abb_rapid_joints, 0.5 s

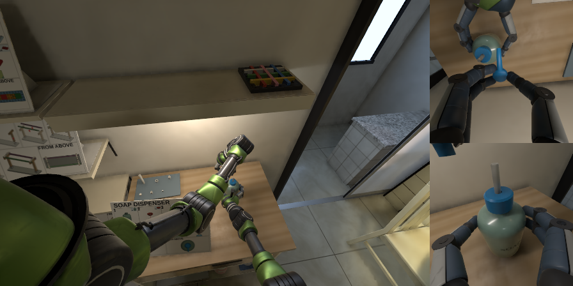R joints -34 19 42 130 -22 -35, 641 129 90, 94 16 -31, 17 -99 1, 69, tips 0 -44 145, 12 42 146, -12 43 146. L joints -11 33 65 -38 -111 -72, 646 176 197, 5 0 -100, -28 96 -2, 15, tips 0 16 144, 12 -16 146, -12 -15 146. Torso joints 761. Base. Camera 111 30 970, 66 26 -71, 36 -93 0
T_ROB_R: MoveAbsJ [-34.1,18.6,42.4,130.3,-21.7,-35.3], vmax, fine, tool0;
T_ROB_R: g_MoveTo 69.2;
T_ROB_R: Set_thumb [0.0,-43.8,145.0];
T_ROB_R: Set_index [11.5,41.8,145.8];
T_ROB_R: Set_middle [-11.5,43.2,145.6];
T_ROB_L: MoveAbsJ [-11.2,33.4,64.8,-38.4,-111.1,-71.8], vmax, fine, tool0;
T_ROB_L: g_MoveTo 15.2;
T_ROB_L: Set_thumb [0.0,16.4,143.9];
T_ROB_L: Set_index [11.5,-16.3,145.7];
T_ROB_L: Set_middle [-11.5,-15.3,145.6];
Set_torso [761.2];
Set_base [0.0,0.0,0.0];

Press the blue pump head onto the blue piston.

T_ROB_R: MoveAbsJ [-34.0,18.6,42.2,130.6,-22.0,-35.1], vmax, fine, tool0;
T_ROB_R: g_MoveTo 54.7;
T_ROB_R: Set_thumb [0.0,-14.0,138.7];
T_ROB_R: Set_index [11.5,19.4,142.6];
T_ROB_R: Set_middle [-11.5,19.8,142.6];
T_ROB_L: MoveAbsJ [-14.7,38.0,56.9,-36.2,-112.4,-67.4], vmax, fine, tool0;
T_ROB_L: g_MoveTo 0.5;
T_ROB_L: Set_thumb [0.0,2.9,138.5];
T_ROB_L: Set_index [11.5,-2.4,140.7];
T_ROB_L: Set_middle [-11.5,-4.3,141.6];
